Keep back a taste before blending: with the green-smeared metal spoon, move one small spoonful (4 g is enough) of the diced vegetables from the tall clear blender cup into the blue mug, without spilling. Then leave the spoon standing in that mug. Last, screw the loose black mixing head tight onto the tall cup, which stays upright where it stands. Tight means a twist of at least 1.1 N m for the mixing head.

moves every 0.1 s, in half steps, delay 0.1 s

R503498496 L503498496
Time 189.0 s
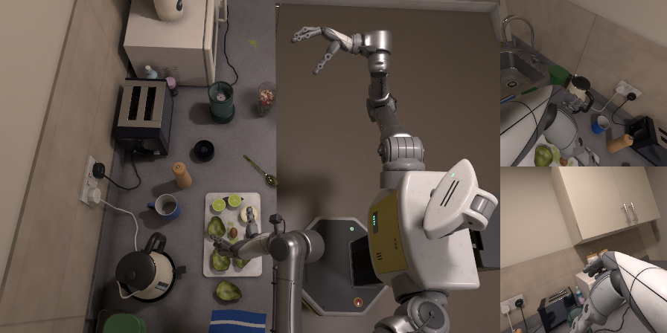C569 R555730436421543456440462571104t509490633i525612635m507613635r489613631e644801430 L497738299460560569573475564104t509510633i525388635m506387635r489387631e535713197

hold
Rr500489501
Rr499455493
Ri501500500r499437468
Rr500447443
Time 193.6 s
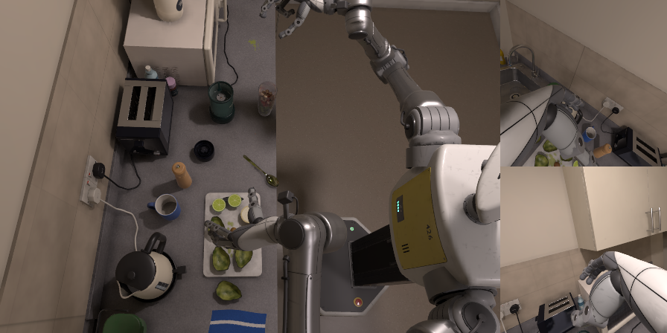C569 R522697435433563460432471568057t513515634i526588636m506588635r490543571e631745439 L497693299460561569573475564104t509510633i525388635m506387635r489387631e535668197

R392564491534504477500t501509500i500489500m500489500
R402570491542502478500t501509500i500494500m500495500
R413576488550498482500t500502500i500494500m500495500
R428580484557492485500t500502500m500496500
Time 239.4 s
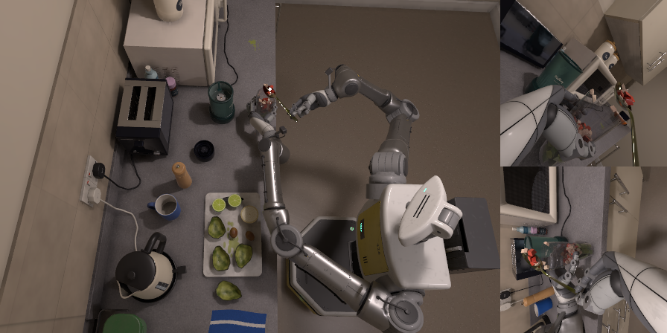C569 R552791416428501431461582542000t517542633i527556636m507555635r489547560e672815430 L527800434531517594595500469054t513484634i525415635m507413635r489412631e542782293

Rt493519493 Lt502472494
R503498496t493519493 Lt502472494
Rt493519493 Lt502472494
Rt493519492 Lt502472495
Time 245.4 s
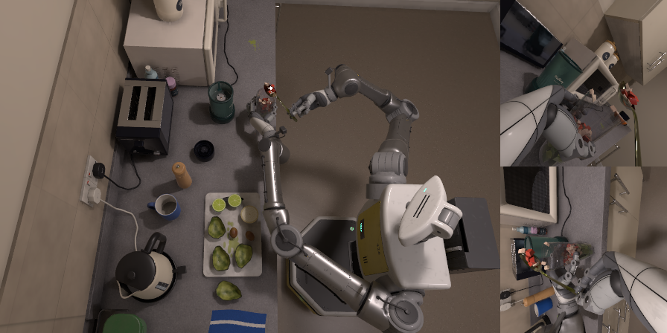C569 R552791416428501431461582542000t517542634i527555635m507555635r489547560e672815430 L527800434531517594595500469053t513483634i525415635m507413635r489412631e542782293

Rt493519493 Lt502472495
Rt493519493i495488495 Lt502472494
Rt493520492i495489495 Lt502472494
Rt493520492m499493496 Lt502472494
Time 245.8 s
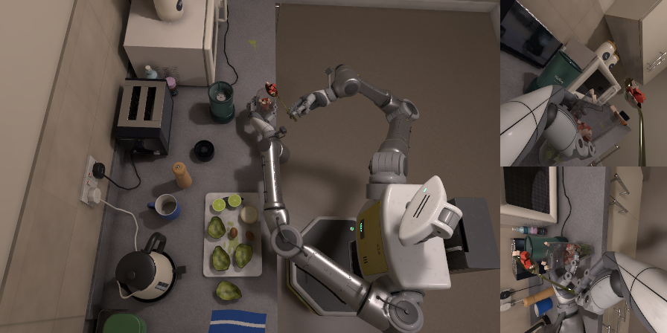C569 R552791416428501431461582542000t517541634i527554636m507555635r489547560e672815430 L528800434531517594595500469053t513484634i525415635m507413635r489412631e542782293

Rt493519492i496487494m499494497 Lt502472495
Rt493519492i496487494 Lt502472495
Rt493519492 Lt502472494
Rt493519492i497486494 Lt502472494
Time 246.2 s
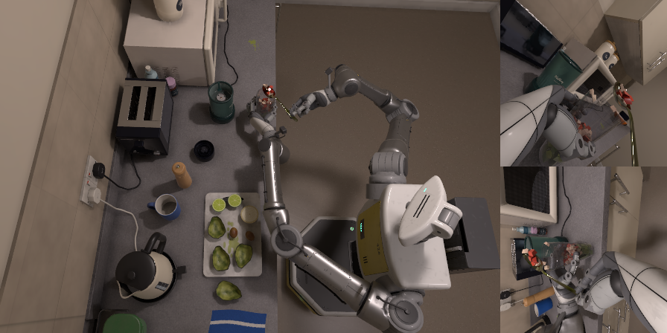C569 R552791416428501431461582542000t517542634i525555636m507555635r489547560e672815430 L528800434531517594595500469053t513484634i525415635m507413635r489412631e542782293

Rt493519492 Lt502472494
Rt493519492i496487494 Lt502472495
Rt493519492 Lt502472495
Rt493519492 Lt502472494
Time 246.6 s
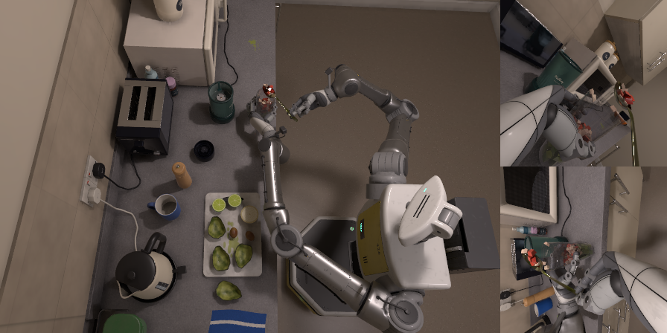C569 R552791416428501431461582542000t517542633i525555636m507555635r489547560e672815430 L527800434531517594595500469053t513483634i525415635m507413635r489412631e542782293

Rt493519493i497486494 Lt502472494
Rt493519493 Lt502472494
Rt493519493 Lt502472495
Rt493519492 Lt502472495
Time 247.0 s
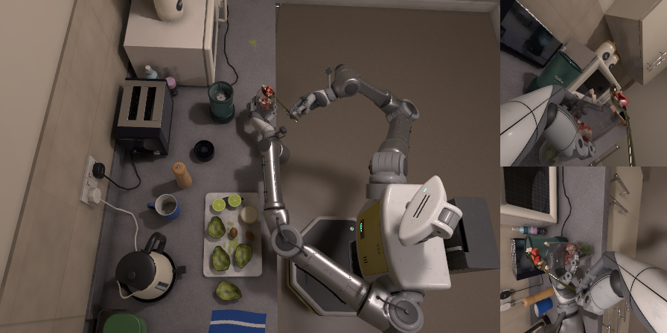C569 R552791416428501431461582542000t517542634i524556636m507554635r489547560e672815430 L527800434531517594595500469053t513483634i525415635m507413635r489412631e542782293

Rt493519492 Lt502472494
Rt493519492 Lt502472494
Rt493519492 Lt502472494
Rt493519492 Lt502472495
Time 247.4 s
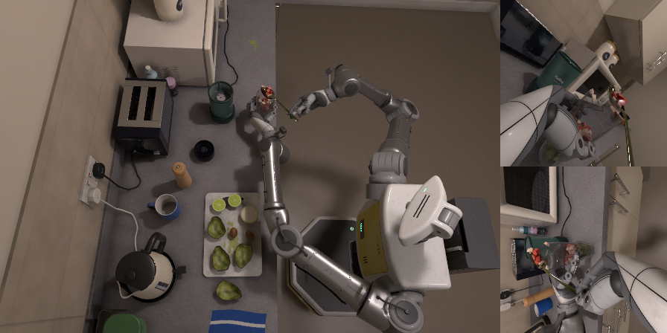C569 R552791416428501431461582542000t517542633i524556636m507554635r489547560e672815430 L527800434531517594595500469053t513483634i525415635m507413635r489412631e542782293

Rt493519492 Lt502472495
Rt493519492 Lt502472494
Rt493519492 Lt502472494
Rt493519492 Lt502472494
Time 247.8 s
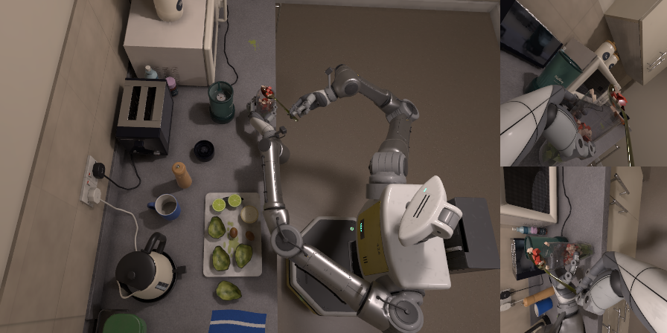C569 R552791416428501431461582542000t517542633i524556636m507554635r489547560e672815430 L527800434531517594595500469053t513483634i525415635m507413635r489412631e542782293

Rt493519492 Lt502472495
Rt493519493 Lt502472495
Rt493519493 Lt502472494
Rt493519493 Lt502472494
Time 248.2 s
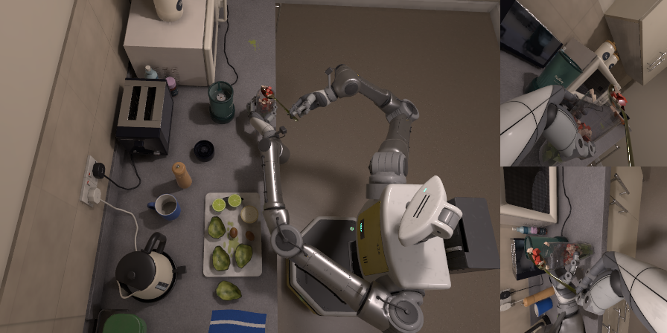C569 R552791416428501431461582542000t517542633i524556636m507554635r489547560e672815430 L527800434531517594595500469053t513483634i525415635m507413635r489412631e542782293

Rt493519492 Lt502472494
Rt493519492i498486494 Lt502472494
Rt493519492 Lt502472494
Rt493519492 Lt502472495
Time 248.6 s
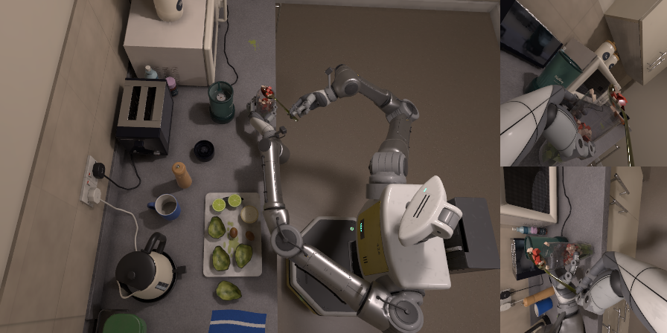C569 R552791416428501431461582542000t517542634i524556636m507554635r489547560e672815430 L527800434531517594595500469053t513483634i525415635m507413635r489412631e542782293

Rt493519492i497487494 Lt502472495
Rt493519492i497487495 Lt502472494
Rt493519492i497488495 Lt502472494m499509498
Rt493519492 Lt502472494
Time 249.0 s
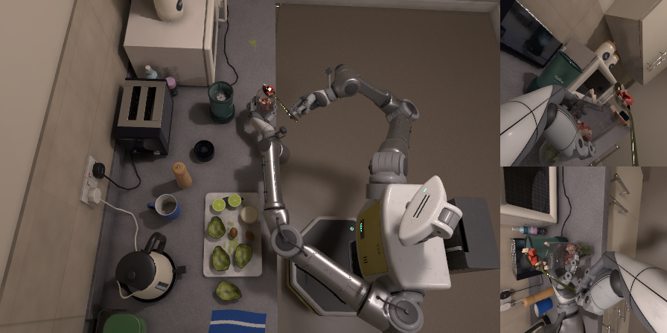C569 R552791416428501431461582542000t517542633i526555636m507554635r489547560e672815430 L527800434531517594595500469053t513483634i525415635m507413635r489412631e542782293

Rt493519492 Lt502472494
Rt493519492 Lt502472494
Rt493519492 Lt502472494
Rt493519492 Lt502472494
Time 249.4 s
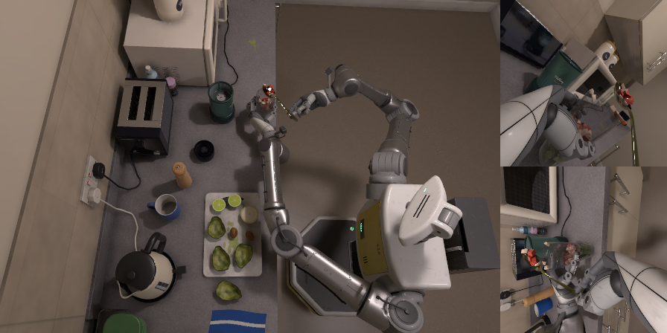C569 R552791416428501431461582542000t517541633i526555636m507554635r489547560e672815430 L527800434531517594595500469053t513483634i525415635m506413635r489412631e542782293

Rt493519492 Lt502472495i499516498
Rt493519492 Lt502472495
Rt493519493 Lt502472494
Rt493519493 Lt502472494
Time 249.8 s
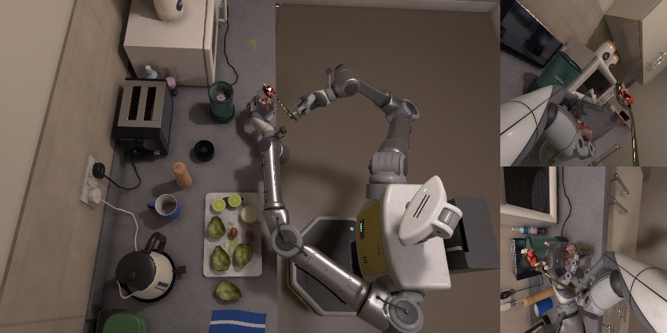C569 R552791416428501431461582542000t517541633i526555636m507554635r489547560e672815430 L527800434531517594595500469053t513483634i525415635m506413635r489412631e542782293

Rt493519492 Lt502472494
Rt493520492 Lt502472494
Rt493520492 Lt502472494
Rt493519492 Lt502472494
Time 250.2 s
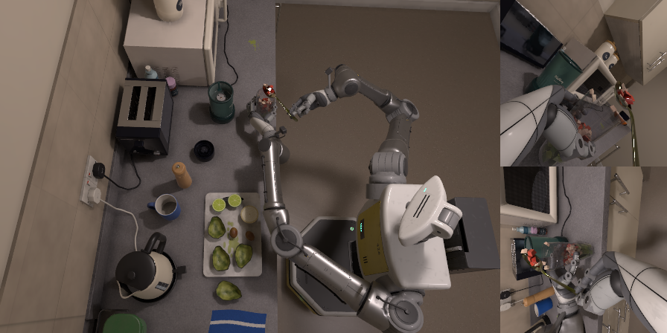C569 R552791416428501431461582542000t517541633i526555636m507554635r489547560e672815430 L527800434531517594595500469053t513483634i525415635m506413635r489412631e542782293

Rt493519492 Lt502472494
Rt493519492 Lt502472494
Rt493519492 Lt502472494
Rt493519492 Lt502472494
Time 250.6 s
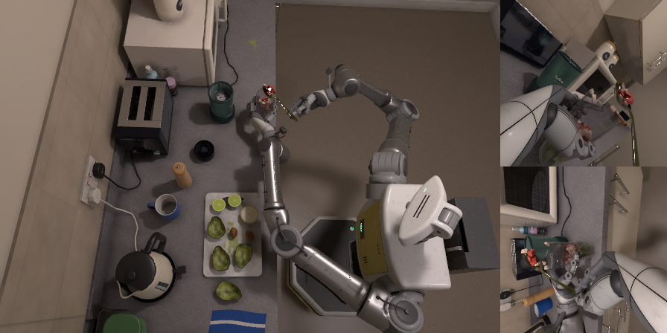C569 R552791416428501431461582542000t517541633i526555636m507554635r489547560e672815430 L528800434531517594595500469053t513483634i525415635m506413635r489412631e542782293

Rt493519493 Lt502472494
Rt493519493 Lt502472494
Rt493519493 Lt502472494
Rt493519492 Lt502472494
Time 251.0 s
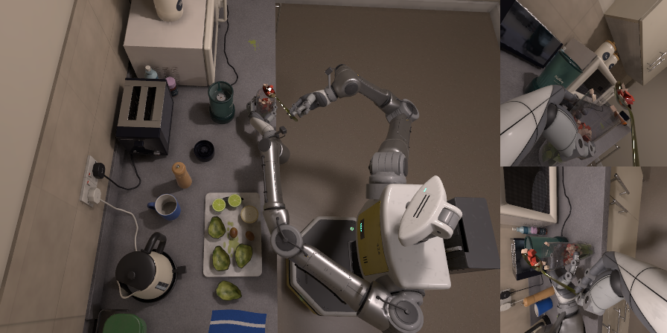C569 R552791416428501431461582542000t517541633i526555636m507554635r489547560e672815430 L528800434531517594595500469053t513483634i525415635m506413635r489412631e542782293

Rt493520492 Lt502473495i499515498
Rt493519492 Lt500483499i499507501m500502500r500498501
R502496498t493519492 Lt497506502i499489502m500487501r500489501
R502494498502502498500t493519492 Lt496520501i500476500m500479501r500477500
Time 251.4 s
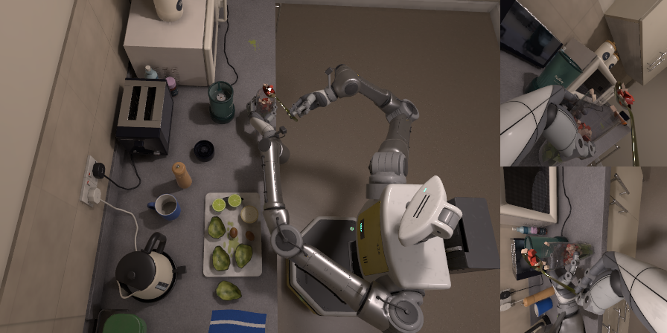C569 R552791416428501431461582542000t517542633i526555636m507555635r489547560e672815430 L528800434531517594595500469054t513483634i525414636m506413635r489412631e542782293

R502492498503502496500t493519492 Lt496528498m500478500r500479499
R503492496505502495500t493519492 L502496490i500486497m500486499r500487499
R503492496505502493500t493519493 L499494482t499509498
R501492496505502493500t493519493 L493492467i500497499
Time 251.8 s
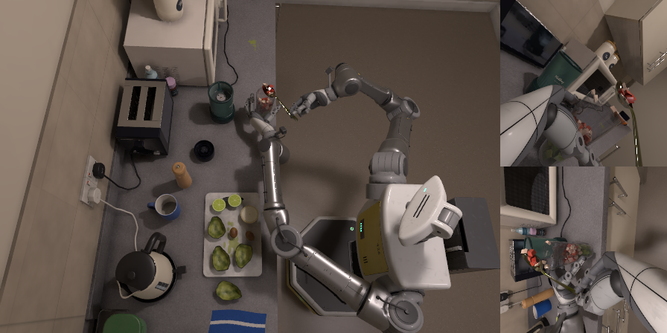C569 R552790416427504432464582544000t517541633i526555636m507554635r489547560e672812432 L527800433531517594595500469102t509508634i525390636m506389636r489388631e541783292

R501490496505502493500t493519493 L487490453e474494459
R503490496507504493500t493519492 L483488441e469494453
R502490498505504495500t493519492 L482486432500500500500e467492442
R502490498505502495500t493519492 L482482422498496498500e465486430
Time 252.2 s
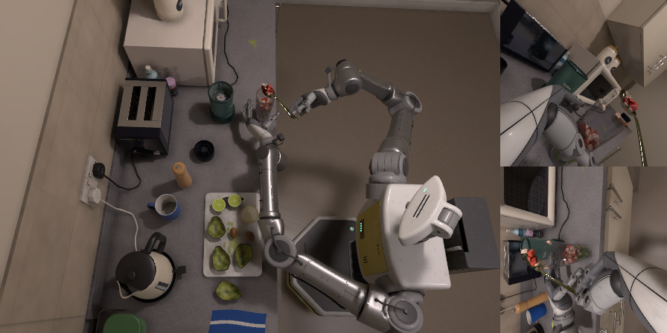C569 R552789416426511434470582548000t517541634i526555636m507554635r489547560e672806434 L524798424530517594595500469104t509510633i525389635m506387635r489387631e536783283

R502492498505502493500t493519492 L481480414494490497500e466482424
R503490496505502493500t493519492 L483476402493484495500e468486418
R503490496505502495500t493519493 L485474392491478493500e472482419
R501492496505502495500t493519493 L486474397489476490500e478478424
